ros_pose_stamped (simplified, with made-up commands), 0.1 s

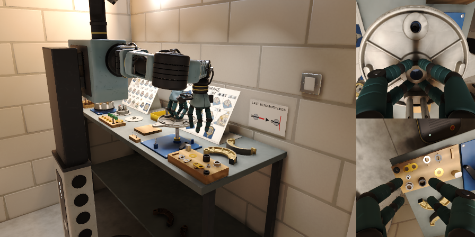R 304 -334 202, 0 0 -100, 27 96 0, 41, tips 19 -28 131, 19 29 131, -19 28 131, -19 -28 131. L 414 -26 153, -4 0 -100, -100 -3 4, 6, tips 20 11 129, 19 -11 130, -19 -9 129, -19 11 130. Base. Camera -319 -1090 527, 55 79 -29, 82 -57 0
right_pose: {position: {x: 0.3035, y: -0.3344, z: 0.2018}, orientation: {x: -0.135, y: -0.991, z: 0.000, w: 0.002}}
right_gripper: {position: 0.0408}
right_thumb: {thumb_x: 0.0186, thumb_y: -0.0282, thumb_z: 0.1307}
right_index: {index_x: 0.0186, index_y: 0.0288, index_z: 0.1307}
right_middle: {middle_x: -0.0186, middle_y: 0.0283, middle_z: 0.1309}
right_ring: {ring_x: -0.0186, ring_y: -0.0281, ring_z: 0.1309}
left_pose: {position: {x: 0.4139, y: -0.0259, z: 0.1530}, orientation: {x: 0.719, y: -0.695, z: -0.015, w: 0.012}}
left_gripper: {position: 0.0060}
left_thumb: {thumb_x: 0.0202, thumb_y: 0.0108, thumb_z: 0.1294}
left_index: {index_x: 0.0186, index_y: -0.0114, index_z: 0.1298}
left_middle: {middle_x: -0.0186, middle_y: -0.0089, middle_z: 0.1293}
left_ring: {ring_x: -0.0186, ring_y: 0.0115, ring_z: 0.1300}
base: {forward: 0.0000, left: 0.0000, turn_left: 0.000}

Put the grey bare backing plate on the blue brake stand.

right_pose: {position: {x: 0.3034, y: -0.3348, z: 0.2017}, orientation: {x: -0.135, y: -0.991, z: 0.000, w: 0.002}}
right_gripper: {position: 0.0409}
right_middle: {middle_x: -0.0186, middle_y: 0.0283, middle_z: 0.1307}
right_ring: {ring_x: -0.0186, ring_y: -0.0275, ring_z: 0.1311}
left_pose: {position: {x: 0.4147, y: -0.0256, z: 0.1484}, orientation: {x: 0.716, y: -0.697, z: -0.022, w: 0.019}}
left_gripper: {position: 0.0000}
left_thumb: {thumb_x: 0.0189, thumb_y: 0.0003, thumb_z: 0.1248}
left_index: {index_x: 0.0186, index_y: 0.0081, index_z: 0.1202}
left_middle: {middle_x: -0.0186, middle_y: 0.0082, middle_z: 0.1206}
left_ring: {ring_x: -0.0186, ring_y: -0.0084, ring_z: 0.1200}
base: {forward: 0.0002, left: 0.0000, turn_left: 0.000}
